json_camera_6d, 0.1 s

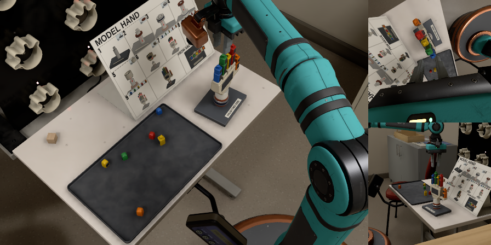R 105 -215 1138, 1 58 81, 64 62 -45, 28. Camera 1089, -1 -58 -81
{"arm": {"position": [0.105, -0.215, 1.138], "rotation": [0.768, -0.527, 0.364, 0.640, 0.619, -0.455], "gripper": 0.028}}

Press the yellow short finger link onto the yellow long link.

{"arm": {"position": [0.090, -0.207, 1.128], "rotation": [0.885, -0.387, 0.260, 0.466, 0.716, -0.519], "gripper": 0.028}}
